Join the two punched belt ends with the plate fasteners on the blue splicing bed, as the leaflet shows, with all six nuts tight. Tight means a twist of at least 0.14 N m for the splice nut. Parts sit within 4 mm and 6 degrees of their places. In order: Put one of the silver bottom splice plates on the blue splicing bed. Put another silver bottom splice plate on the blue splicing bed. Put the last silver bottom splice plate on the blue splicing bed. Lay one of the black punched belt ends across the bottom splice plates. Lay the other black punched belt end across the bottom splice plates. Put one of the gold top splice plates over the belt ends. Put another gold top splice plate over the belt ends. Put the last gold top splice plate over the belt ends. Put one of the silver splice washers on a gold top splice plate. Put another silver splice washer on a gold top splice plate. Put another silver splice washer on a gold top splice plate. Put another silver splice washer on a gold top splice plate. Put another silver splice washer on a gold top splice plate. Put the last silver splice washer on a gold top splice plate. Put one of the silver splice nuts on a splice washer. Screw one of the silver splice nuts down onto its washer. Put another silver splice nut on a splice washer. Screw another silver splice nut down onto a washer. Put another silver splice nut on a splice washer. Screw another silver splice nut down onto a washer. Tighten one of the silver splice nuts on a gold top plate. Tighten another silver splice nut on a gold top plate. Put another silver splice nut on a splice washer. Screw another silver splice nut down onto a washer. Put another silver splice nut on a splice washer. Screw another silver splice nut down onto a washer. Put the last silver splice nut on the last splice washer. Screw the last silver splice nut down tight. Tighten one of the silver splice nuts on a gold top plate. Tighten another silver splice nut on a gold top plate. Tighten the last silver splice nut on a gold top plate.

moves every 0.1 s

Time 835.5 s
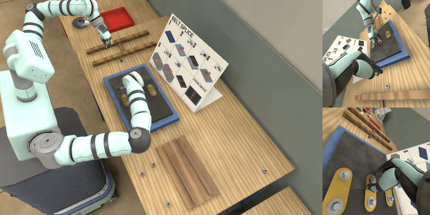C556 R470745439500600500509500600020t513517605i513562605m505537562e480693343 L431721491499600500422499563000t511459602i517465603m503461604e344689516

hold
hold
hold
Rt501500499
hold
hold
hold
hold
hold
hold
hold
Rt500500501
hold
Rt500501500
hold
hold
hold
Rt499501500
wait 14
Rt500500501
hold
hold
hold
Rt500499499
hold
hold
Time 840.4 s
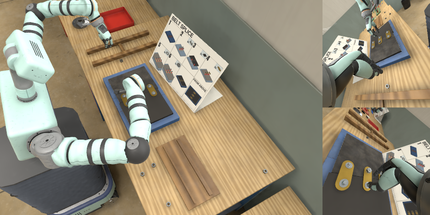C556 R473737426500600500511500599012t513522604i513557605m505536562e479688329 L431721491499600500422499563000t511459602i517465603m503461604e344689516

R510500451
R511500451
R511501451
R511501451500501501500
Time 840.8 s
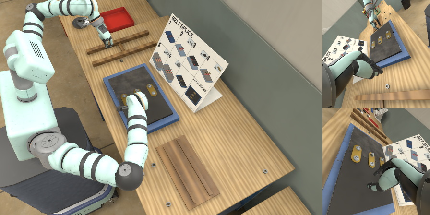C556 R478737405501600501511499599016t512519605i512560606m505536562e473688308 L431721490499600500422499563000t511459602i517465603m503461604e344689516

R511502450
R511501450499501500500
R511500450
R510500450
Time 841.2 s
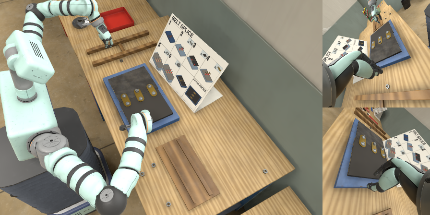C556 R482738386501600501513499599016t512519605i512560606m505536562e462686289 L431721490499600500422499563000t511459602i517465603m503461604e344689516

R510501449
R511500449499501500500
R513500449
R513501450
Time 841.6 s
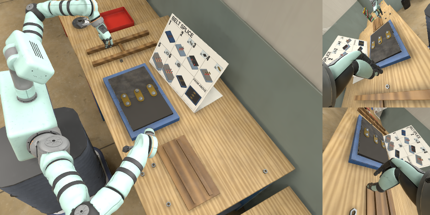C556 R488738361501600500514500599016t512519605i512560606m505536562e447682278 L431721490499600500422499563000t511459602i517465603m503461604e344689516

R512504454500501501500
R508514466
R505525479
R502528490
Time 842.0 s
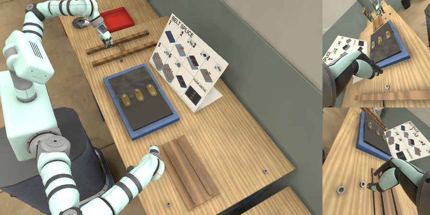C556 R492743346500600501514499599016t512519605i512560606m505536562e441680274 L431721490499600500422499563000t511459602i517465603m503461604e344689516

R500525497
R499519500
R498512500
R498505500
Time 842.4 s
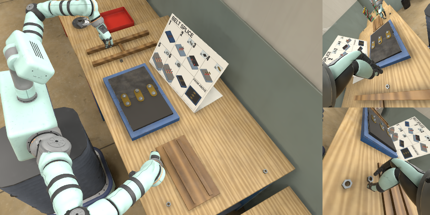C556 R493755345500600500515500599016t512519605i512560606m505536562e443682275 L431721490499600500422499563000t511459602i517465603m503461604e344689516

hold
hold
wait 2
R499498501
hold
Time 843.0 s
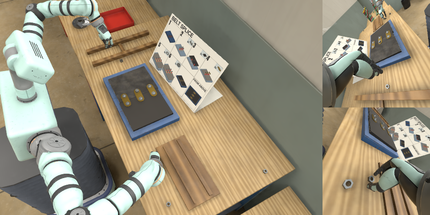C556 R493755345500600500515500599016t512519605i512560606m505536562e444682275 L431721490499600500422499563000t511459602i517465603m503461604e344689516

hold
hold
R499499500
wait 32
R499500500
R499501501
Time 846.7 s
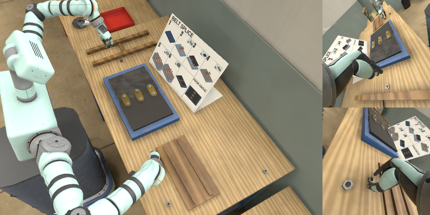C556 R493755345500600500515500599016t512519605i512560606m505536562e444682275 L431721490499600500422499563000t511459602i517465603m503461604e344689516

R498502501
R498502500
R499501499
R499501499
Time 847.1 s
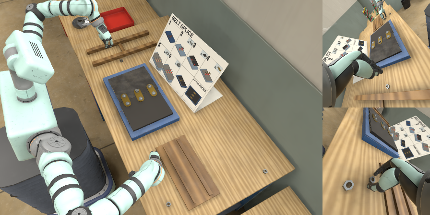C556 R492756346500600500515500599016t512519605i512560606m505536562e444683275 L431721490499600500422499563000t511459602i517465603m503461604e344689516

hold
hold
Rt501505500i501495500
Rt500507500i500493500
hold
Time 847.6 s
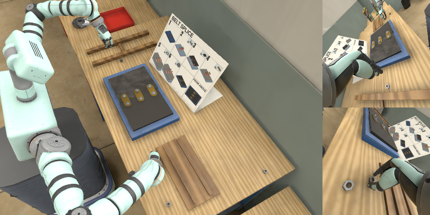C556 R492756346500600501515499599011t513523605i512557606m505536563e444683275 L431721490499600500422499563000t511459602i517465603m503461604e344690516

R499502499t500506499i501492499
Rt500506499i501491499
Rt500505500
Rt501500500i500496499
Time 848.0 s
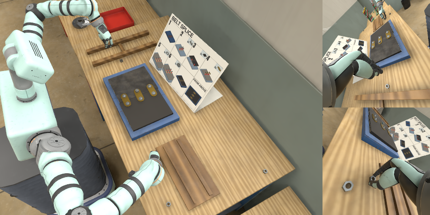C556 R492756346500600501515499599005t512527605i512554606m505536563e444683275 L431721491499600500422499563000t511459602i517465603m503461604e344690516

Rt500504499i501492498m500500499
R499500498t501506498i502491497m500500497
R499497498t501508497i502490497
R499494498m500500497
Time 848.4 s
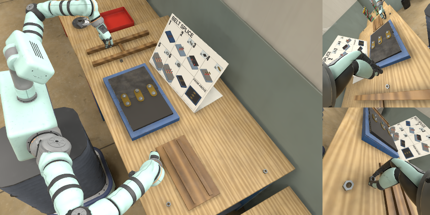C556 R492756346500600500515500599005t513527604i513552606m505537560e444683275 L431721490499600500422499563000t511459602i517465603m503461604e344690516

R498491499t501508498i501492498m500500497
R498493500
Rm500500497
hold
hold
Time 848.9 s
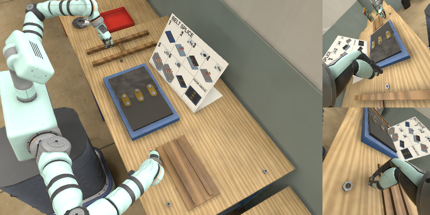C556 R492754346500600500515500599005t513527605i513552606m505537556e443682275 L431721490499600500422499563000t511459602i517465603m503461604e344689516

Rm500500498
hold
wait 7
R499491500500501499500
R499484500500502499500
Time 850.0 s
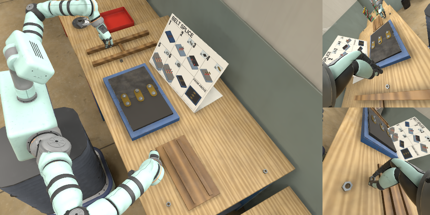C556 R492753346500600500515500599005t513527605i513552606m505537555e443681275 L431721490499600500422499563000t511459602i517465603m503461604e344689516

R499477499500502500500
R499472500500503500500
R498468507500504500500
R497468514500504500500
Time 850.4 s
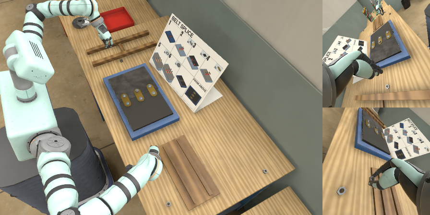C556 R492741347501600500520500598005t513527605i513552606m505537555e439679274 L431721490499600500422499563000t511459602i517465603m503461604e344689516

R497479526500504500500
R497491537500505500500
R497497543500505500500
R496498544501504500500e531510519
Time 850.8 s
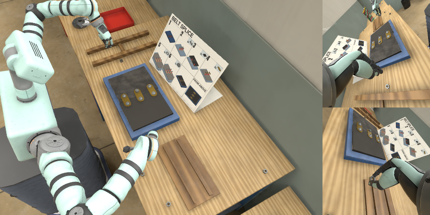C556 R491736362500600499527501596005t513527605i513552606m505537555e448682278 L431721490499600500422499563000t511459602i517465603m503461604e344690516

R495499543501504500500
R496499542500505500500
R497500542500505500500
R497499542501504499500
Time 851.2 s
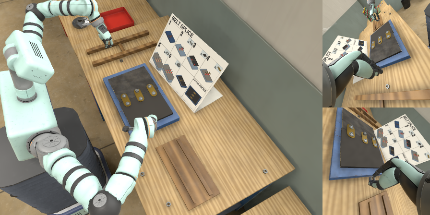C556 R490736381500600499533501594005t513527605i513552606m505537555e461686289 L431721490499600500422499563000t511459602i517465603m503461604e344689516

R497498542501504499500
R496499543501504500500
R496499543501505500500
R497499543500505499500
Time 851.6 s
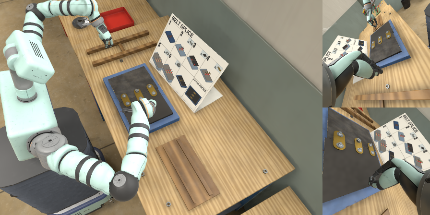C556 R488736400500600500540500592005t513527605i513552606m505537555e472689305 L431721490499600500422499563000t511459602i517465603m503461604e344689516

R498499543500504499500
R497499542501504500500e513500544
R496499542501504500500
R496499542500504499500
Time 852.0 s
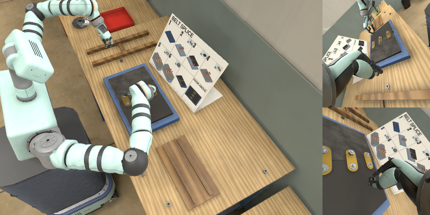C556 R487736420500600500545500589005t513527605i513552606m505537555e478689324 L431721490499600500422499563000t511459602i517465603m503461604e344689516

R496499542500505499500
R496499541501505499500
R496500537501504499500
R497501531500503499500
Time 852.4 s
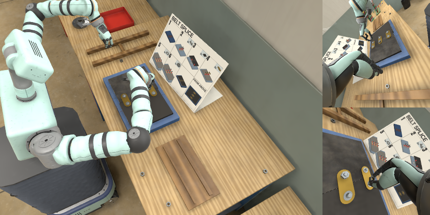C556 R486736438500600500551500586005t513527605i513552606m505537555e479689344 L431721491499600500422499563000t511459602i517465603m503461604e344689516

R498505525501503500500
R499509518501503500500
R500510509
R499509502t502508498m500501500
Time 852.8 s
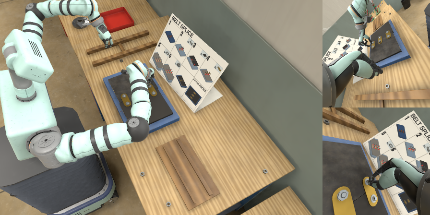C556 R485739447500600500554500584005t513527605i513552606m505537555e478691353 L431721491499600500422499563000t511459602i517465603m503461604e344689516

hold
R500500498
R500499498500501500500
hold
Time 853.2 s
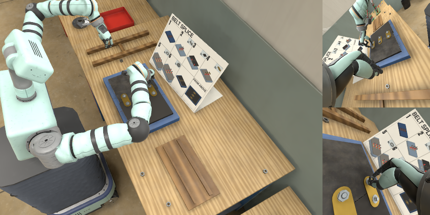C556 R485741447500600500555500584005t514527605i513552606m505538554e478692353 L431721491499600500422499563000t511459602i517465603m503461604e344689516

hold
hold
hold
hold
R499498498
hold
hold
R500499498
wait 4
R500499498
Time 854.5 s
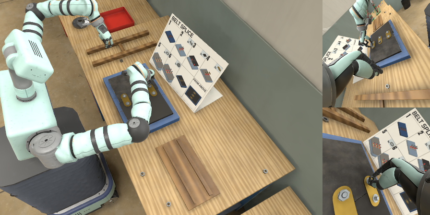C556 R485741447500600500555500583005t514527605i513552606m505538554e478692353 L431721491499600500422499563000t511459602i517465603m503461604e344689516

R501500497
R502501497
R502501497
R502500498
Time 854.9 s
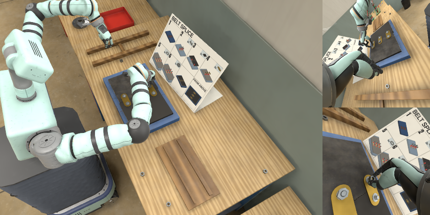C556 R486742446500600500555500583005t514527605i513552606m505538554e478693352 L431721491499600500422499563000t511459602i517465603m503461604e344689516

R501500498
R500501499t499508497
R500501499
R500501499
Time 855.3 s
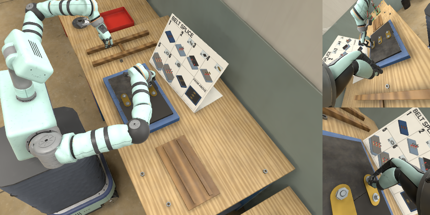C556 R487743446500600500555500583005t514527604i513552606m505538554e478693352 L431721491499600500422499563000t511459602i517465603m503461604e344689516

R500501498
R500502498
hold
hold
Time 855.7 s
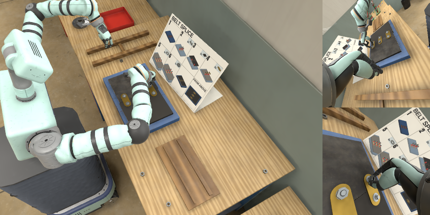C556 R487743446500600500555500583005t513527604i513552606m505538554e478693352 L431721491499600500422499563000t511459602i517465603m503461604e344689516

hold
hold
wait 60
R500500498
R499500498
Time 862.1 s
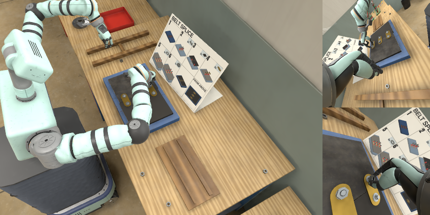C556 R487743446500600500555500583005t513527604i513552606m505538554e478693352 L431721491499600500422499563000t511459602i517465603m503461604e344689516

R498500499
hold
R498500499t501508499
R498500499
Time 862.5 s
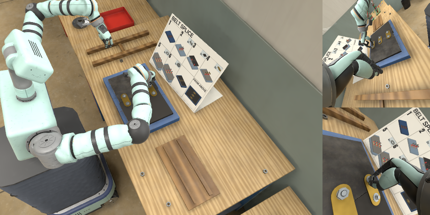C556 R486743446500600500555500583005t513527604i513552606m505538554e478693352 L431721491499600500422499563000t511459602i517465603m503461604e344689516

R498500499
hold
hold
hold
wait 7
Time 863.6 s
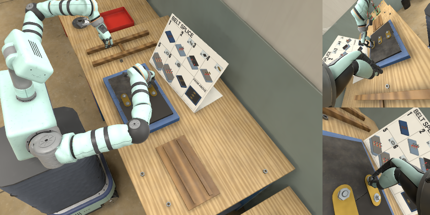C556 R486743447500600500555500583005t513527605i513552606m505538554e478693352 L431721491499600500422499563000t511459602i517465603m503461604e344689516

R500500499500507500500
R499500499500515500500t502512496i501490497m500500499
R499500499500523500500t502513496i501489497
R499500499500528500500
